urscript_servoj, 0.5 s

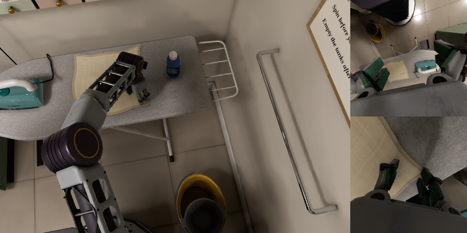R joints 115 -15 148 70 43 58 27, 690 -328 920, 0 0 -100, -83 -57 0, 56. L joints 143 31 -102 97 136 -101 65, 424 70 1343, 0 0 -100, 0 100 0, 112. Torso joints 351. Camera 155 -381 2002, 36 -7 -93, -18 -98 0
servoj([2.0090, -0.2627, 2.5779, 1.2302, 0.7520, 1.0079, 0.4777]) # right
rq_move(126) # right
servoj([2.4984, 0.5480, -1.7814, 1.6915, 2.3807, -1.7695, 1.1419]) # left
rq_move(0) # left
set_torso([0.351])

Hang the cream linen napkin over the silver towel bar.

servoj([1.9649, -0.2554, 2.5805, 1.2144, 0.7656, 0.9752, 0.4736]) # right
servoj([2.4977, 0.5472, -1.7817, 1.6901, 2.3805, -1.7697, 1.1412]) # left
